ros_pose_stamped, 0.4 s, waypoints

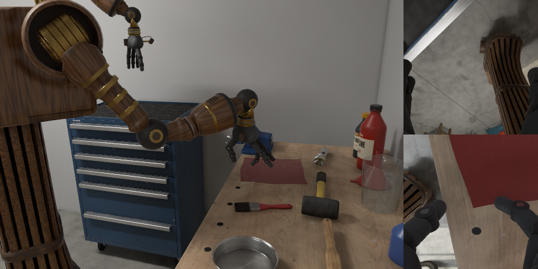R 624 -275 71, 4 13 -99, 69 -72 -6, 54, tips 0 -37 145, 23 103 129, 0 34 146, -23 103 129. L 435 370 377, 0 0 -100, 0 -100 0, 126, tips 0 76 145, 23 -74 147, 0 -74 147, -23 -74 147. Camera -17 -1232 534, 42 86 -30, 89 -45 -3
right_pose: {position: {x: 0.6243, y: -0.2747, z: 0.0714}, orientation: {x: -0.927, y: -0.370, z: -0.043, w: 0.052}}
right_gripper: {position: 0.0538}
right_thumb: {thumb_x: 0.0000, thumb_y: -0.0371, thumb_z: 0.1448}
right_index: {index_x: 0.0230, index_y: 0.1026, index_z: 0.1291}
right_middle: {middle_x: 0.0000, middle_y: 0.0344, middle_z: 0.1462}
right_ring: {ring_x: -0.0230, ring_y: 0.1026, ring_z: 0.1291}
left_pose: {position: {x: 0.4352, y: 0.3699, z: 0.3769}, orientation: {x: -1.000, y: 0.000, z: 0.000, w: 0.000}}
left_gripper: {position: 0.1261}
left_thumb: {thumb_x: 0.0000, thumb_y: 0.0758, thumb_z: 0.1449}
left_index: {index_x: 0.0230, index_y: -0.0741, index_z: 0.1465}
left_middle: {middle_x: 0.0000, middle_y: -0.0741, middle_z: 0.1465}
left_ring: {ring_x: -0.0230, ring_y: -0.0741, ring_z: 0.1465}

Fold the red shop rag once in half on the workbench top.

right_pose: {position: {x: 0.6200, y: -0.2817, z: 0.0180}, orientation: {x: -0.927, y: -0.370, z: -0.043, w: 0.051}}
right_gripper: {position: 0.0534}
right_thumb: {thumb_x: 0.0000, thumb_y: -0.0370, thumb_z: 0.1444}
right_index: {index_x: 0.0230, index_y: 0.1030, index_z: 0.1293}
right_middle: {middle_x: 0.0000, middle_y: 0.0347, middle_z: 0.1462}
right_ring: {ring_x: -0.0230, ring_y: 0.1030, ring_z: 0.1293}
